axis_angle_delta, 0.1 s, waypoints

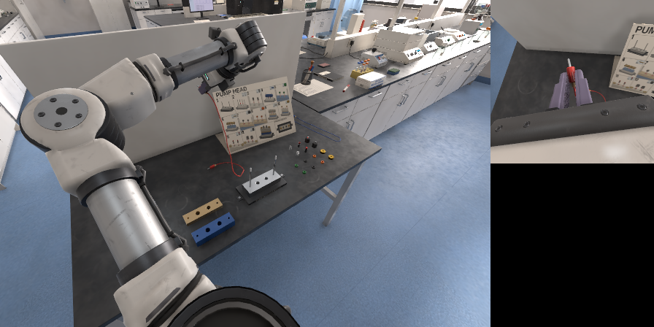R 864 30 400, 54 52 -66, 70 -72 0, 11. Base. Head -8 44. Camera 251 -11 658, 71 -10 -69, -14 -99 0

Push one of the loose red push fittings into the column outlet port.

position: -0.1 0.3 7.3; rotation: 0.20 -0.26 -0.95 14.2; gripper: 0.0
base: 0.0 0.0 0.0
head: 0.7 0.0
